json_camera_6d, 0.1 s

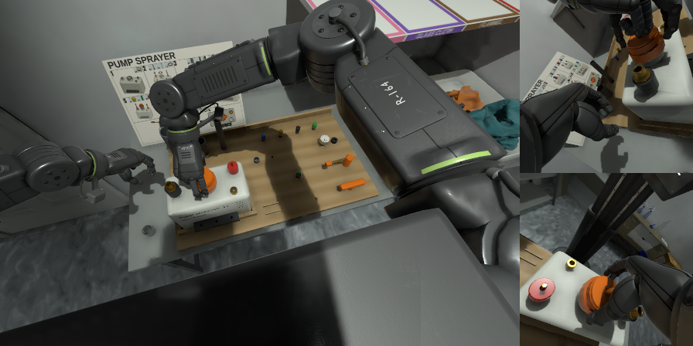R -143 11 527, -2 40 92, 11 91 -39, 68, tips 13 -1 105, 20 80 105, 6 80 105, -8 33 55, -18 33 50. L -302 9 551, 0 48 88, -57 72 -40, 21, tips 12 -23 105, 20 -56 105, 5 -56 105, -8 -34 55, -18 -33 50. Base. Head -15 61. Camera 679, 0 -48 -88
{"right": {"position": [-0.143, 0.011, 0.527], "rotation": [0.994, -0.090, 0.058, 0.106, 0.913, -0.394], "gripper": 0.068, "thumb": [0.013, -0.001, 0.105], "index": [0.020, 0.080, 0.105], "middle": [0.006, 0.080, 0.105], "ring": [-0.008, 0.033, 0.055], "little": [-0.018, 0.033, 0.050]}, "left": {"position": [-0.302, 0.009, 0.551], "rotation": [0.824, 0.498, -0.271, -0.567, 0.722, -0.395], "gripper": 0.021, "thumb": [0.012, -0.023, 0.105], "index": [0.020, -0.056, 0.105], "middle": [0.005, -0.056, 0.105], "ring": [-0.008, -0.034, 0.055], "little": [-0.018, -0.033, 0.050]}, "base": [0.000, 0.000, 0.000], "head": [-0.264, 1.068]}

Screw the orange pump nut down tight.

{"right": {"position": [-0.143, 0.012, 0.527], "rotation": [0.963, -0.234, 0.135, 0.268, 0.886, -0.379], "gripper": 0.068, "thumb": [0.013, -0.001, 0.105], "index": [0.020, 0.080, 0.105], "middle": [0.006, 0.080, 0.105], "ring": [-0.008, 0.034, 0.055], "little": [-0.018, 0.033, 0.049]}, "left": {"position": [-0.302, 0.009, 0.551], "rotation": [0.823, 0.499, -0.270, -0.567, 0.722, -0.396], "gripper": 0.021, "thumb": [0.013, -0.023, 0.105], "index": [0.020, -0.056, 0.105], "middle": [0.005, -0.056, 0.105], "ring": [-0.008, -0.034, 0.056], "little": [-0.018, -0.033, 0.050]}, "base": [0.000, 0.000, 0.000], "head": [-0.264, 1.067]}
